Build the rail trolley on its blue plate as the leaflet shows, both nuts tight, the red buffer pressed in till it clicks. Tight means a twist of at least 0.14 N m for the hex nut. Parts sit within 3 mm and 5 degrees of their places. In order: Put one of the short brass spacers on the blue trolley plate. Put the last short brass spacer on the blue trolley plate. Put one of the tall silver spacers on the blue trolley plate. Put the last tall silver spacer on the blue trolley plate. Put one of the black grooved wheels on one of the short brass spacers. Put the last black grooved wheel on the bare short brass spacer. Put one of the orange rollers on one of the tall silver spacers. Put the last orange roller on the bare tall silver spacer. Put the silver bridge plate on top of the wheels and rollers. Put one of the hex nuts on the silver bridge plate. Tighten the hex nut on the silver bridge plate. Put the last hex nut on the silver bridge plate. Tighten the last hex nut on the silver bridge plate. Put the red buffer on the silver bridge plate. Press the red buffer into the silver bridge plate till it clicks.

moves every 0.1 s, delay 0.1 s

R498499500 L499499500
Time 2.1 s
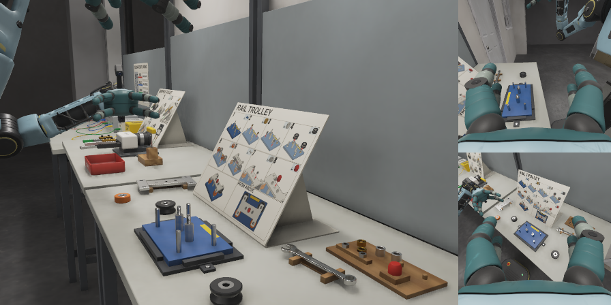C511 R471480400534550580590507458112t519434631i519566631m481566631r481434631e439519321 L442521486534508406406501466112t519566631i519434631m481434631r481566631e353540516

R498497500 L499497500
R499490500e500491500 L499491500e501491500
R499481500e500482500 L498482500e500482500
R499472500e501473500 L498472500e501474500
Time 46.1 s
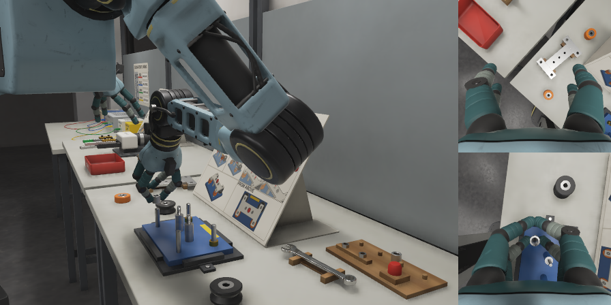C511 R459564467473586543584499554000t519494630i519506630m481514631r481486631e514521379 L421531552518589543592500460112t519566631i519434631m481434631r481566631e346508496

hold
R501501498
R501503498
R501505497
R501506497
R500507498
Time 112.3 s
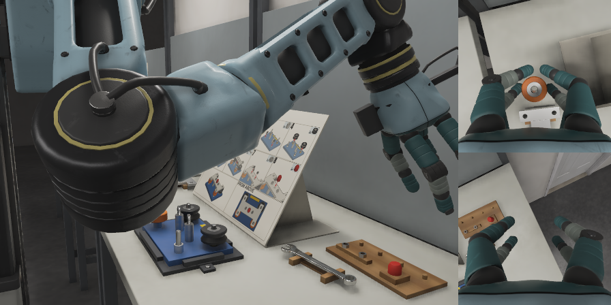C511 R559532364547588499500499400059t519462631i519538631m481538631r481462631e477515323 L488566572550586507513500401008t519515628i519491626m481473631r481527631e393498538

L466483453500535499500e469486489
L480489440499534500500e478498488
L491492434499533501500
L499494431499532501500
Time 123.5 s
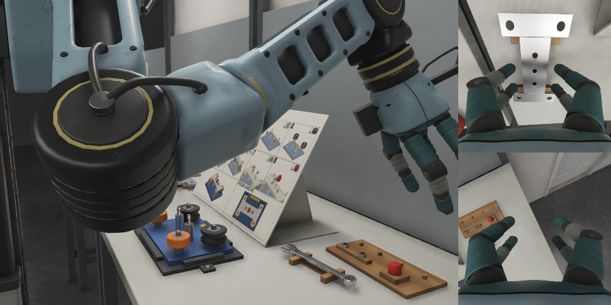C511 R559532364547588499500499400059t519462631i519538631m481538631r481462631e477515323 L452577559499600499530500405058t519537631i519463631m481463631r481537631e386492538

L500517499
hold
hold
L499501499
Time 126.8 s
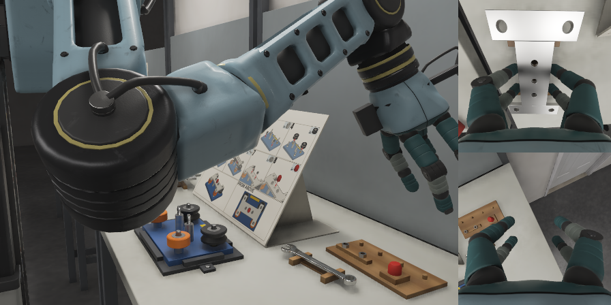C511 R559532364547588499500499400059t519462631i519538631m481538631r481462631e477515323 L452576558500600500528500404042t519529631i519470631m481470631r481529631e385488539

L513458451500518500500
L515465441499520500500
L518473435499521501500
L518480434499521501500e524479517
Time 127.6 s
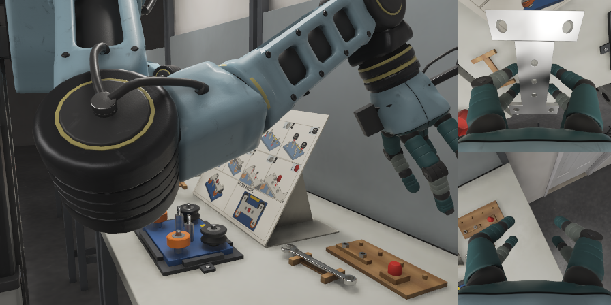C511 R560532364547588499500499400059t519462631i519538631m481538631r481462631e477515323 L462559526499600500488500401042t519529631i519470631m481470631r481529631e390484542

L524495444499521499500e531563482
L527496439499523500500
L528498437500525500500
L526499437500525499500
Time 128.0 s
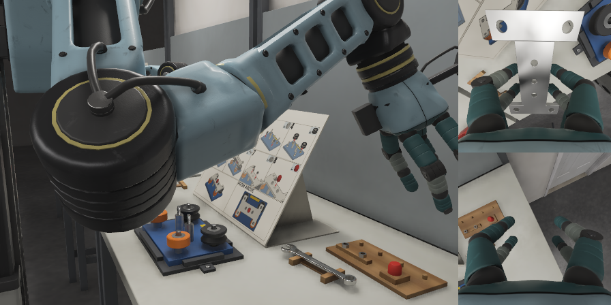C511 R559532364547588499500499400059t519462631i519538631m481538631r481462631e477515323 L468557508499600500466499406042t519529631i519470631m481470631r481529631e398503537

L524500439499525499500e553527486
L520500441499524499500e555513492
L518500443499524499500e558502496
L516501444499524499500e559497495
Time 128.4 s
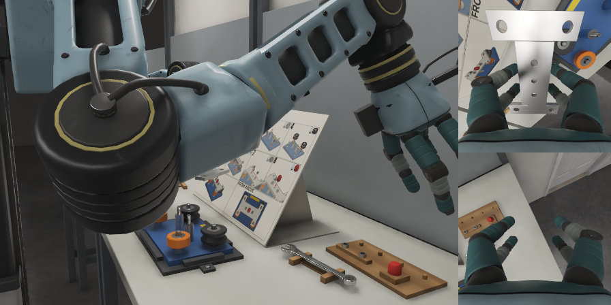C511 R559532363547588499500499400059t519462631i519538631m481538631r481462631e477515323 L478557485499600500438500421042t519529631i519470631m481470631r481529631e420515531

L515501445499524500500e558496490
L513503445499524500500e556496485
L511504448499524500500e551497480
L508509457499520500500
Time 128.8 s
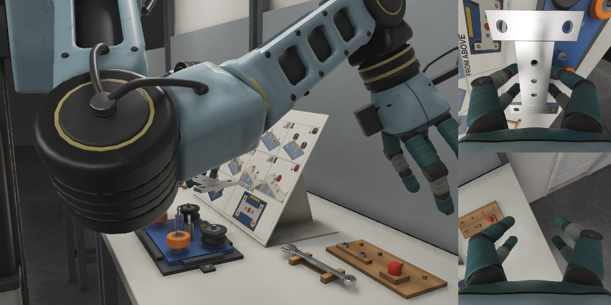C511 R560532363547588499500499400059t519462631i519538631m481538631r481462631e477515323 L482558469499600501421500439042t519529631i519470631m481470631r481529631e435515528

L504513468499516500500
L501517482
L499518492498505500500
L498514499
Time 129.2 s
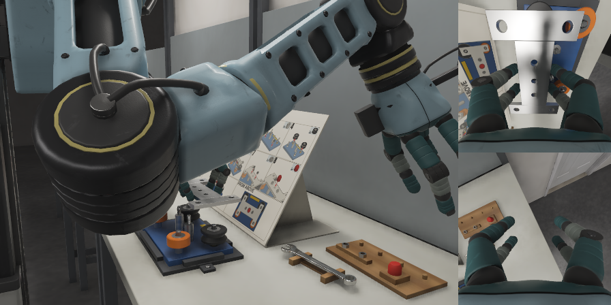C511 R560532363547588499500499400059t519462631i519538631m481538631r481462631e477515323 L485563456499600501410500457042t519529631i519470631m481470631r481529631e445516521

hold
hold
hold
hold
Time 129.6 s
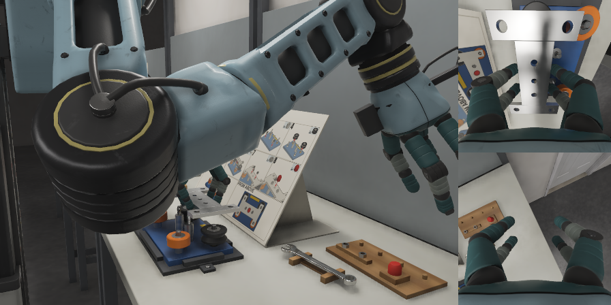C511 R559532363547588499500499400059t519462631i519538631m481538631r481462631e477515323 L485566456499600500409499458042t519529631i519470631m481470631r481529631e444516521

L495499498
L490499496
L484500491
L479500488501501500500
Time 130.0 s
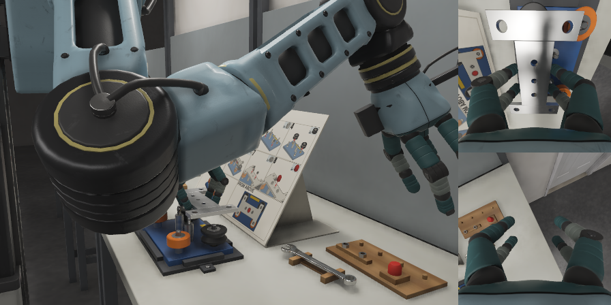C511 R560532363547588500500499400059t519462631i519538631m481538631r481462631e477515323 L483566456499600499409499458042t519529631i519470631m481470631r481529631e444516521

L479501488
L483500490
L489500494
hold
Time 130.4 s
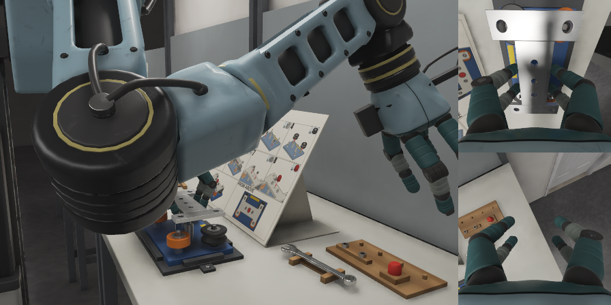C511 R559532363547588500500499400059t519462631i519538631m481538631r481462631e477515323 L477566452499600500409500458042t519529631i519470631m481470631r481529631e443518520

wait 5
L498500501
hold
hold
hold
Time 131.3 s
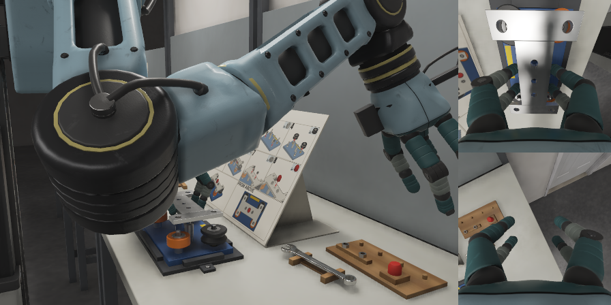C511 R559532363547588500500499400059t519462631i519538631m481538631r481462631e477515323 L476567451499600500409499458042t519529631i519470631m481470631r481529631e442518520

hold
L499501501
L499503501
L498505501
L498506500
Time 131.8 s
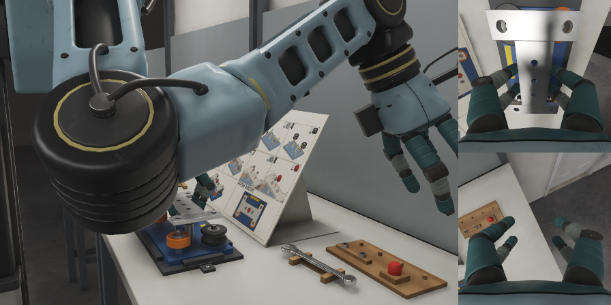C511 R559532363547588500500499400059t519462631i519538631m481538631r481462631e477515323 L476568452499600500409499458042t519529631i519470631m481470631r481529631e442518520

L498506500
L498506500
L498506501
L498505501
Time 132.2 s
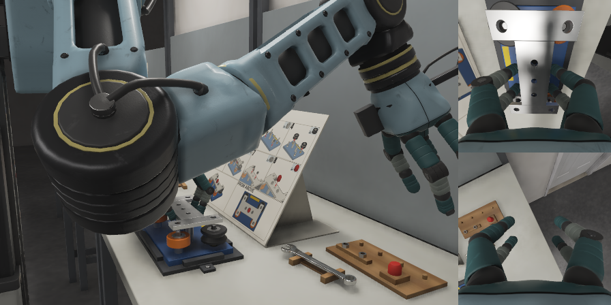C511 R559532363547588500500499400059t519462631i519538631m481538631r481462631e477515323 L476570451499600500409499459042t519529631i519470631m481470631r481529631e442518520

L499505500
L499506500
L499506500
L499506501
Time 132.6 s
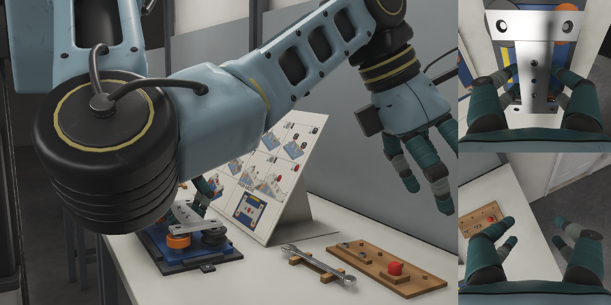C511 R559532363547588500500499400059t519462631i519538631m481538631r481462631e477515323 L476572451499600500409499458042t519529631i519470631m481470631r481529631e441519520

hold
hold
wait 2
Rt500495501i500505501m500504501r500496501
Rt500486502i500514502m500513502r500487502
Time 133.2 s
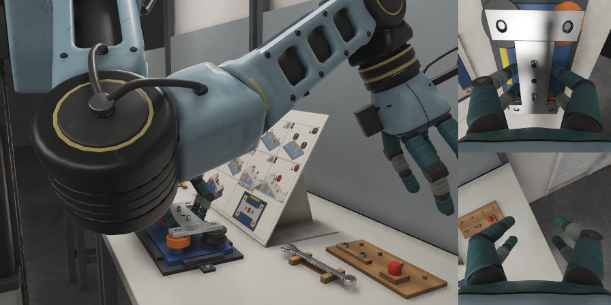C511 R559532363547588500500499400060t519462631i519538631m481538631r481462631e477515323 L476573451499600500409499459042t519529631i519470631m481470631r481529631e441519519

Rt500480501i500523501m500522501r500478501
Rt500480499i500523499m500523499r500477499
Rt500484498i500517498m500517498r500483498
hold
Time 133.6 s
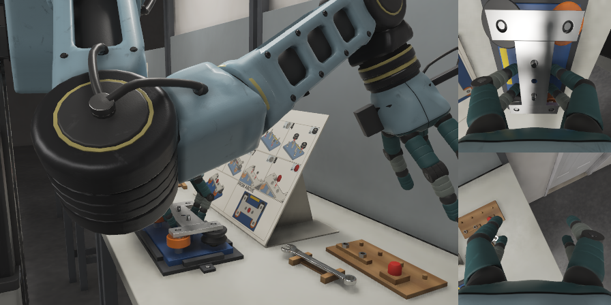C511 R559532363547588500500499400104t519440632i519560632m481560632r481440632e477515323 L476573451499600500409499459042t519529631i519470631m481470631r481529631e441519519

hold
hold
L499499501
hold
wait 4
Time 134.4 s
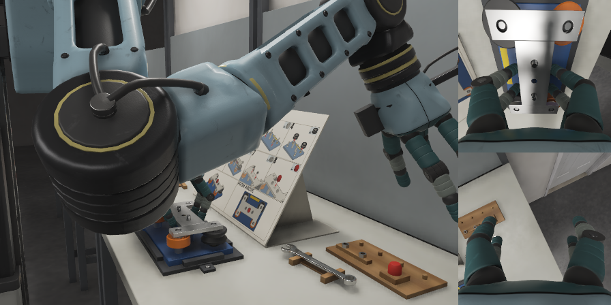C511 R559532363547588500500499400112t519433631i519566631m481566631r481434631e477515323 L476573452499600500409499459044t519530631i519469631m481469631r481530631e441519520

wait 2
Lt500488497i500519495m500520494r500481494
Lt500494499i500509498m500510498r500491498
Lt500501500i500499500m500499500r500501500
Lt500502500i500498500m500498500r500502500
Lt500504500i500496500m500496500r500504500
Lt500506500i500495500m500495500r500506500
Li500495500m500495500
Li500498500m500498500
Lt500501500
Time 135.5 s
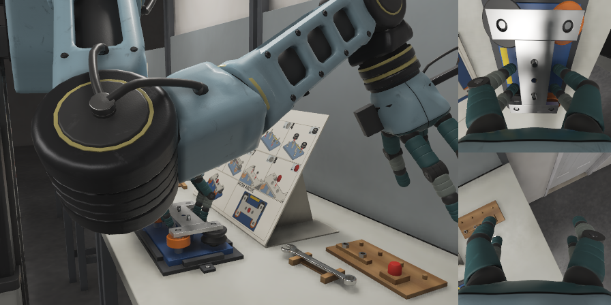C511 R559532363547588500500499400112t519433631i519566631m481566631r481434631e477515323 L476573452499600500409499458056t519536631i519464631m481464631r481536631e441519520

L499498500
L498494500
L499485501499498499500
L499475501499495499500
L503466504497487498500
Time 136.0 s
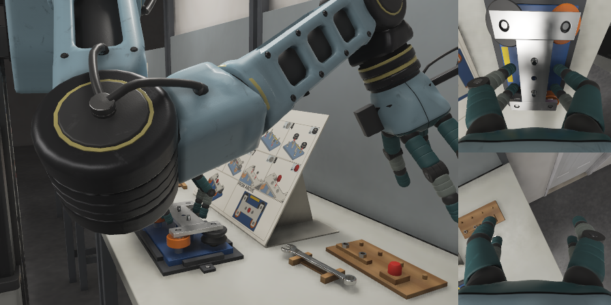C511 R559532363547588500500499400112t519433631i519566631m481566631r481434631e477515323 L476569452500600500410500457056t519536631i519464631m481464631r481536631e442518520

L507460509496478497500e501489512
L513458515494470496500e500485516
L518457520494466495500
L523458525494464494500
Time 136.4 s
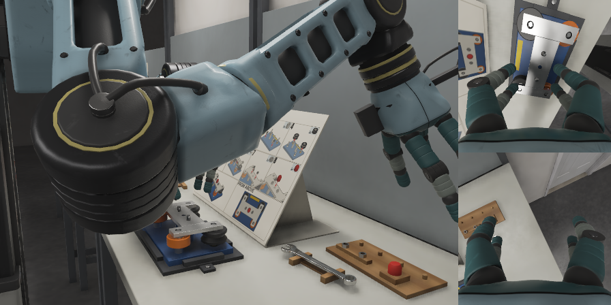C511 R559532363547588500500499400112t519433631i519566631m481566631r481434631e477515323 L479557454504600495423500437056t519536631i519464631m481464631r481536631e442515523

L525458530495464493500
L526460536495463492500
L526462541496463492500
L524464547497463491500
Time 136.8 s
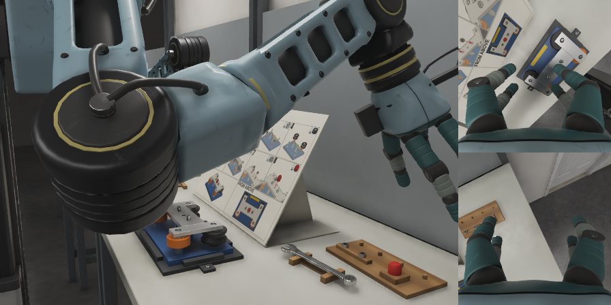C511 R559532363547588500500499400112t519433631i519566631m481566631r481434631e477515323 L489542466515599492460499409056t519536631i519464631m481464631r481536631e438510530

L522466552498464491500
L518468558500465491500e480485518
L514470561500466491500
L508473563501468492500
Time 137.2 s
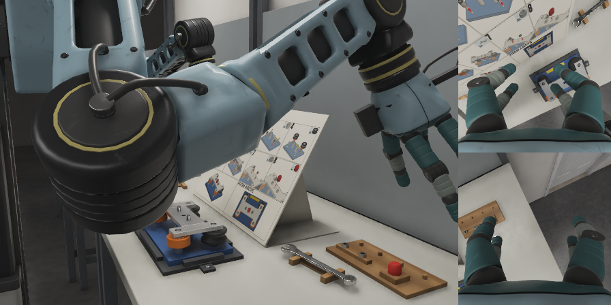C511 R559532363547588500500499400112t519433631i519566631m481566631r481434631e477515323 L496532481526597498494499400056t519536631i519464631m481464631r481536631e434506535

L502474564502469492500
L496476565503471493500
L490478565503473494500
L484480565503475494500
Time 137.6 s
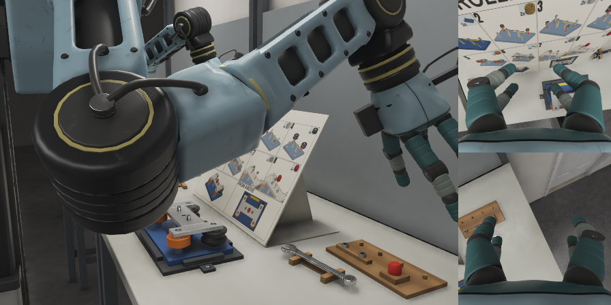C511 R559532363547588500500499400112t519433631i519566631m481566631r481434631e477515323 L498524503533594509529499404056t519536631i519464631m481464631r481536631e424499541

L478483562503477495500
L473486561503478495500
L469490560503480496500
L466493560504482497500
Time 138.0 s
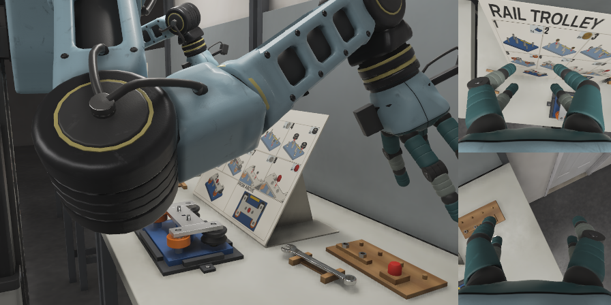C511 R559532364547588500500499400112t519433631i519566631m481566631r481434631e477515323 L490518527534591521555499417056t519536631i519464631m481464631r481536631e403482546

L464497559504484498500
L464503557503486498500
L463510555503487498500
L465521549502489498500
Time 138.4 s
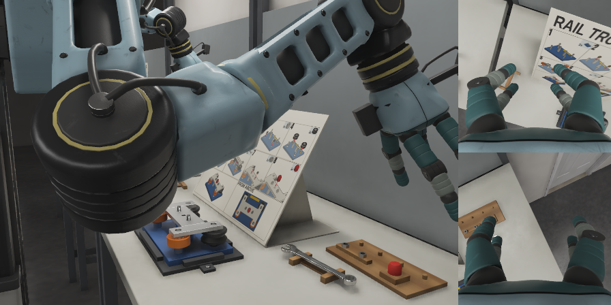C511 R559532364547588499500499400112t519433631i519566631m481566631r481434631e477515323 L480519544532590530567500426056t519536631i519464631m481464631r481536631e390459543

L469532540502491498500
L478535527501493499500
L487531514501496499500
L493521505
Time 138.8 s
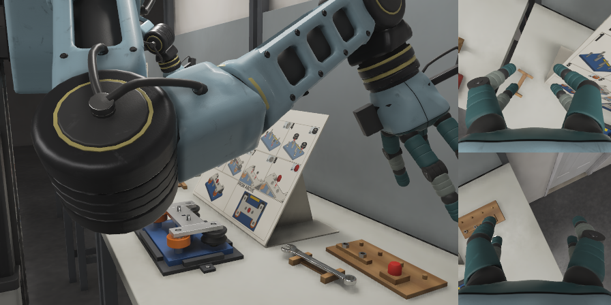C511 R559532364547588499500499400112t519433631i519566631m481566631r481434631e477515323 L471528557531589534575500433056t519536631i519464631m481464631r481536631e385447538

L497511500501499500500
hold
hold
hold
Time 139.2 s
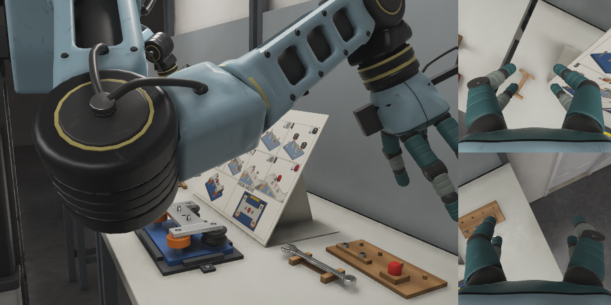C511 R559532364547588499500499400112t519433631i519566631m481566631r481434631e477515323 L470533558531588535575500434056t519536631i519464631m481464631r481536631e385449538

hold
hold
R499499504500496501500t500508500i500492500m500493500r500507500 L499499500
R499500510500492503500t500513500i500488500m500488500r500512500
R499506522499483506500t500512500i500488500m500489500r500512500
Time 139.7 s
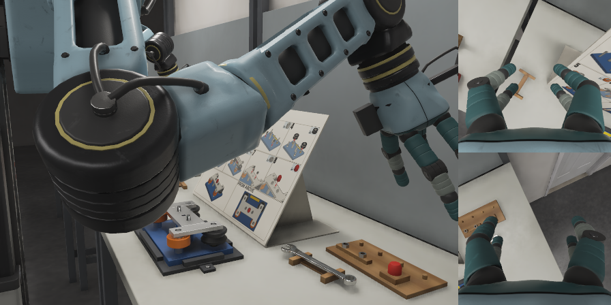C511 R559532365546589501503499400103t519441631i519560631m481560632r481440632e478514323 L470532558530588535576500434056t519536631i519464631m481464631r481536631e385449539

R499515534499475510500t500511500i500489500m500489500r500511500
R500524544498469512500t500512499i500489500m500490500r500511500e531490505
R500530549497465513500t500512494i500488496m500489498r500511497e536493511
R500533553495463513500t500513487i500489490m500490492r500511491e540497520
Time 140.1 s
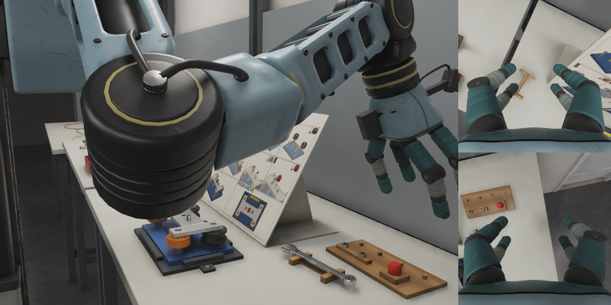C511 R560539378532594510534499406074t519456630i519546631m481547631r481454631e488511324 L470532558530588535576500434056t519536631i519464631m481464631r481536631e385449539

R500534554494463512500t500516483i500485484m500488486r500514485e541503530
R500533555493462512500t500513486i500485484m500485483r500515483e540508539
R500533556492462511500t500509490i500488487m500487486r500512486e538511547
R500533557490462510500t500508494i500491491m500490489r500509490e535510553
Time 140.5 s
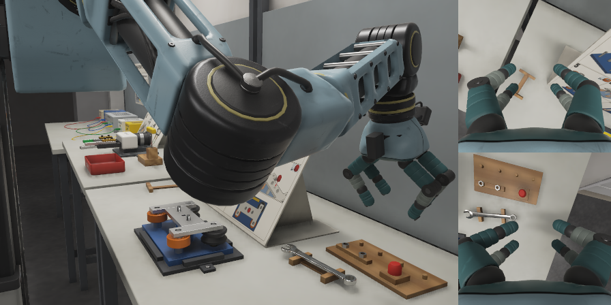C511 R560549393515598512566499425043t519472613i519531616m481533617r481469616e498512331 L470532558530588535576500434056t519536631i519464631m481464631r481536631e385449539

R499534556489462508500t500509497i500492495m500491494r500508495e532508557
R500536555488462506500t500503499i500491497m500491496r500509497e528505559
R501538552488463505500t500504500i500497499m500492499r500503499e524503560 L499500499
R501540543488465503500i500496499r500505499e518501555
